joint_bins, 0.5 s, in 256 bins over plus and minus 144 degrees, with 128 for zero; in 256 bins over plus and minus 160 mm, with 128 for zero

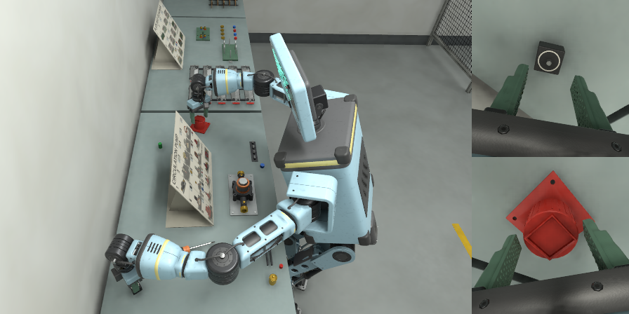R joints 113 30 -97 48 -86 84 -132, 659 -330 60, 0 0 -100, 51 86 0, 72. L joints 104 60 -79 57 85 -89 52, 550 573 64, -1 0 -100, -82 57 1, 50. Torso joints 427. Base. Camera 88 1047 1260, 18 -69 -70, -95 -30 4

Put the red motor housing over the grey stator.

127 128 128 127 128 127 128 157 128 128 128 128 128 128 128 115 128 128 128 128
